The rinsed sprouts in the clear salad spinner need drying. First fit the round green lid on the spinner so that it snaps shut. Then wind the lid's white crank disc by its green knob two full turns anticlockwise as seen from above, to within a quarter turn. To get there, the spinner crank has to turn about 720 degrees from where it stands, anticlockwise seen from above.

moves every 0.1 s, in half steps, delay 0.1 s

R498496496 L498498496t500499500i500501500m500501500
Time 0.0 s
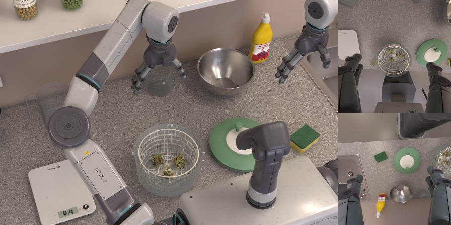C549 R607779534500600500407500464126t500425646i512574647m488574647e679738475 L506796536500600500593500536126t500575645i512426647m488426647e452767465

R506498499 L505498497500504500500t500494500i500506500m500506500
R514498502 L516498501500508500500t500488500i500512500m500512500e515492508
R534496511 L538498506500516500500t500488500i500512500m500512500e528482513
R557496518 L562502511500528500500t500490500i500511500m500511500e541484523
R570498523 L576506516502534499500t500493500i500511500m500511500
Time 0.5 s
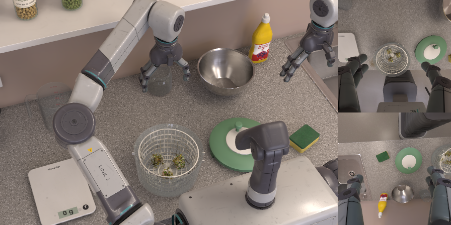C549 R612779536500600500407500464126t500425646i512574647m488574647e681740475 L511796537500600500596500527108t500563646i512438647m488438647e455765466

R573500524 L578512517500534500500t500495500i500511500m500511500
R569496525 L576516516500534500500t500495500i500511500m500511500
R568496523 L571520516502536499500t500494500i500511500m500511500
R566496523e513514494 L568522515502534499500t500493500i500511500m500511500
R567496522e507502486 L569526512502534499500t500492500i500511500m500511500
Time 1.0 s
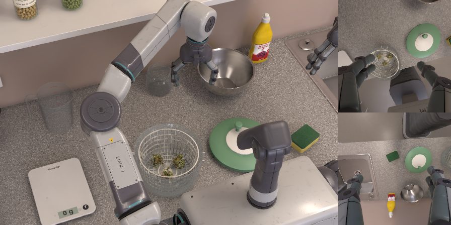C549 R633779544499600500407499464126t500425646i512574647m488574647e689748474 L533801543500600500600500494084t500554646i512454647m488454647e469765475

R562496520e500494485 L568532513502536499500t500491500i500505500m500505500
R551496516e496488486 L568536513500536500500t500491500i500505500m500505500
R535496510e494488492 L566540514500534500500t500491500
R520496506e497494497 L561542513502534499500t500492500
R510498502 L558548511502536499500t500498499i500505499m500505499
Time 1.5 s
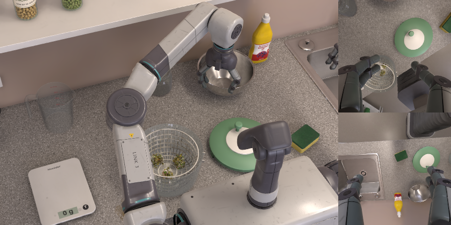C549 R647779549499600500407499464126t500425646i512574647m488574647e690747470 L552811547500600500592500462062t500542646i512463647m488463647e484770482

R501496497 L555552510502536499500t500490498i500511498m500511498
L551554510502534499500t500498500i500502500m500502500
L546558509500534500500i500497500m500497500
L543562507500534500500i500494501m500494501
L537568505502536499500t500501500
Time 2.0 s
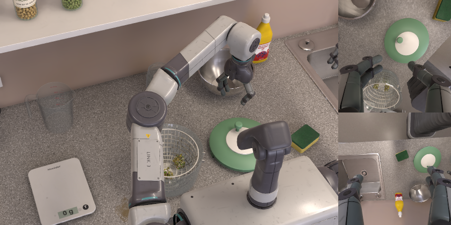C549 R647779550500600500407500464126t500425646i512574647m488574647e690747469 L566827551499600499574500433053t500537646i512466646m488466646e497777487

L529568504502534499500
L521570503502534499500
L516566501502536499500
L508554498500536500500
L503538497499528498500
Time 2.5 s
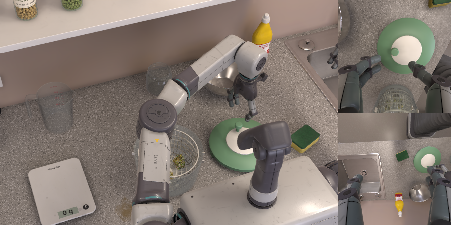C549 R647779550500600500407500464126t500425646i512574647m488574647e689747469 L573846553500600500548500412056t500537646i512464647m488464647e503787489

L501524497500518500500
L499510498502510499500
hold
hold
hold
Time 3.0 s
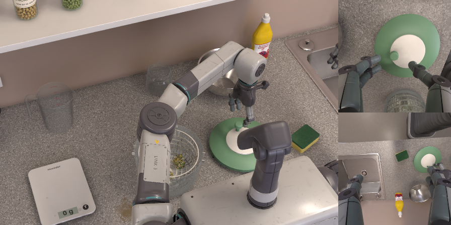C549 R647779550500600500407500464126t500425646i512574647m488574647e689747469 L574851553500600500536500407056t500537646i512464647m488464647e503791489

hold
L497496495
R497494495 L497494493
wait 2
L498496496
hold
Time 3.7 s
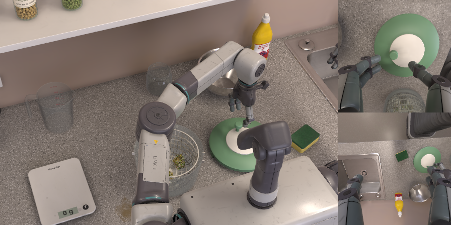C549 R647779549500600500407500464126t500425646i512574647m488574647e689747469 L574851552500600500536500407056t500537646i512464647m488464647e503791489

Lt500498500i500502500m500502500
L498508496t500495500i500505500m500505500
L498522496
L497534497t500495500i500505500m500505500
L498536496t500495500i500505500m500505500
L498534496t500495500i500505500m500505500
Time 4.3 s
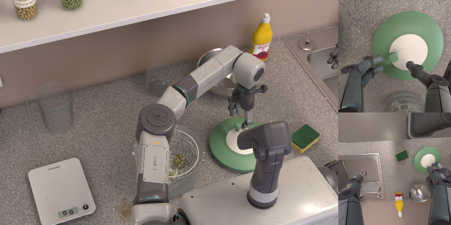C549 R647779549500600500407500464126t500425646i512574647m488574647e689747469 L573857552500600500536500407046t500532646i512469647m488469647e503793489

L498528496t500495500i500505500m500505500
L498518496t500495500i500505500m500505500
L498512496t500495500i500505500m500505500
Lt500495500i500505500m500505500
L499500498t500495500i500505500m500505500
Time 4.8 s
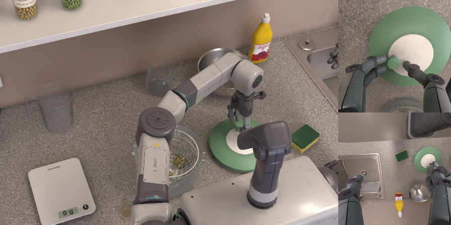C549 R647779549500600500407500464126t500425646i512574647m488574647e689747469 L573863552500600500536500407031t500524646i512476647m488476647e503797490

Lt500495500i500505500m500505500
Lt500495500i500505500m500505500
Lt500495500i500505500m500505500
Lt500495500i500501500m500505500
Lt500499500m500505500
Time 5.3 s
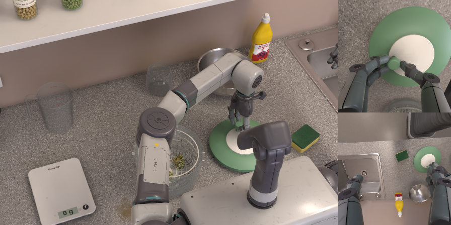C549 R647779549500600500407500464126t500425646i512574647m488574647e689747469 L574863552500600500536500407019t500518646i512481647m488483647e503797490

Lm500502500
L498496496t500491496i500509497m500506497
L498488496t500481492i500516495m500513495
L498476496t500479491i500517494m500515494
L498452496t500480491
L498430496i500517494
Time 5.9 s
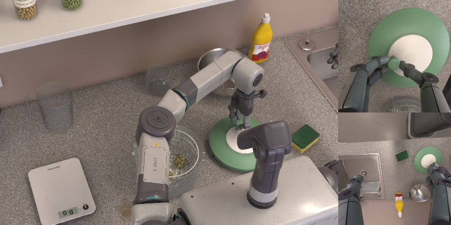C549 R647779550500600500407500464126t500425646i512574647m488574647e689747469 L573860552500600500536500407014t500516645i512483647m488486646e503796490

L496410495t500478489i500519493m500515494
L496400495t500475487i500521491m500517492
L495394494t500473486i500522491m500518492
L492396493
L490406493
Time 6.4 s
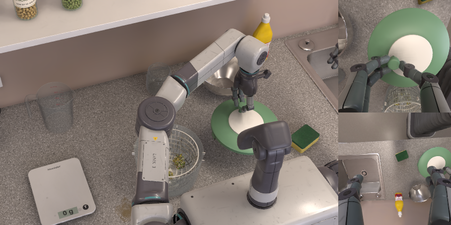C549 R647779549500600500407500464126t500425646i512574647m488574647e689747469 L573835552500600501536501407013t500515645i512483647m488487646e502785489

L490414493t500474486
L492438493
L492460493
L493480494
hold
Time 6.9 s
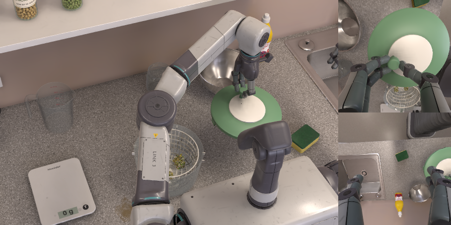C549 R647779549500600500407500464126t500425646i512574647m488574647e689747469 L571819551500600500536500407013t500515645i512483647m488487646e503776487

hold
L500496496
hold
hold
L488496492498502501500
L475496485497506499500
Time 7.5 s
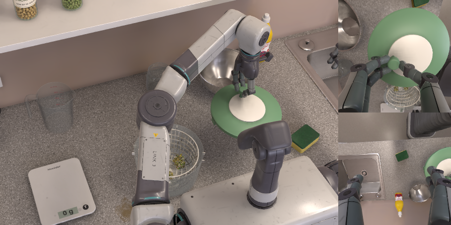C549 R647779549500600500407500464126t500425646i512574647m488574647e689747469 L571819551500600500536500407013t500515645i512483647m488487646e503776487

L456496476499512498500
L438496467499516498500
L421498457499518498500
R497496495 L413500454497520497500
L410502454497520497500
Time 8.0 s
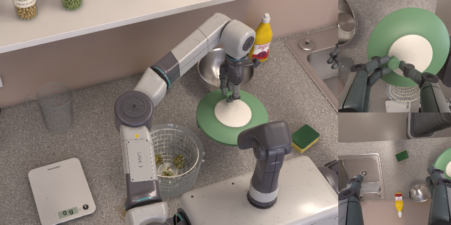C549 R647779549500600500407500464126t500425646i512574647m488574647e689747469 L558819544501600500525500403013t500515645i512483647m488487646e485776485

L409502452497518499500
L412504453497518499500
L410506454496520500500
L410508454496520500500
L413510454497518499500
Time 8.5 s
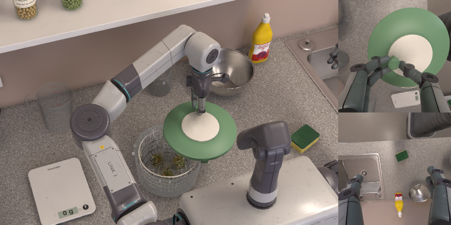C549 R647779549500600500407500464126t500425646i512574647m488574647e690747469 L534821532502600498507498400013t500515645i512483647m488487646e460779475

L428512463497518499500
L444510471497518499500
L464506479497514499500
L478502486498508501500
L490500492498504501500
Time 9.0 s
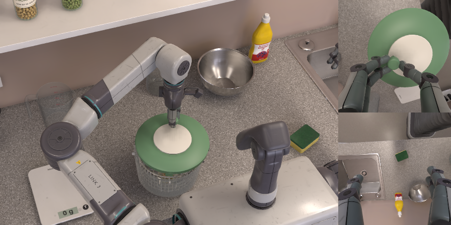C549 R647779549500600500407500464126t500425646i512574647m488574647e690747469 L516824524503600496491497400013t500515645i512483647m488487646e445784465

hold
hold
hold
L498502496
L498510496498500501500
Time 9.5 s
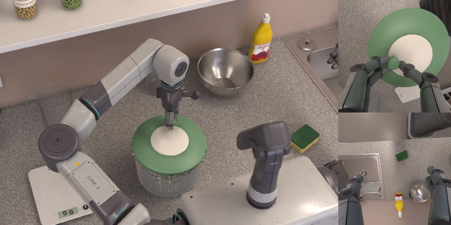C549 R647779549500600500407500464126t500425646i512574647m488574647e690747469 L515825523502600496489496401013t500515645i512483647m488487646e444784464

L499514498
L499512498
L498512496
L498512496
L498512496
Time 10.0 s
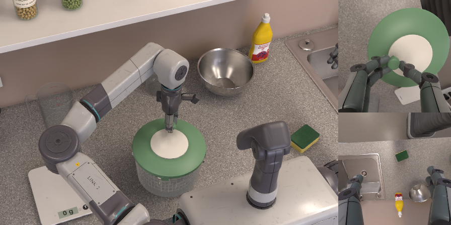C549 R647779549500600500407500464126t500425646i512574647m488574647e690747469 L515829523502600495489495401013t500515645i512483647m488487646e444786464

L498512496
L499512498
L499510498
L498510496
L498510496
